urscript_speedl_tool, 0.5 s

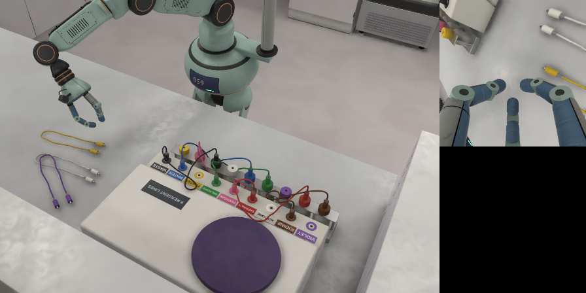R -389 909 1047, 55 77 -33, -68 64 35, 25, tips 0 -20 146, 18 10 147, -18 10 147. Base. Camera 1027, 1 70 71, 100 -1 0

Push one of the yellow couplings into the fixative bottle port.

speedl(in_tool([0.009, 0.116, 0.090, 0.21, 0.01, 0.09]), a=5)
rq_move(211)
set_thumb([0.000, 0.000, 0.000])
set_index([0.000, 0.000, 0.000])
set_middle([0.000, 0.000, 0.000])
set_base([0.000, 0.000, 0.000])
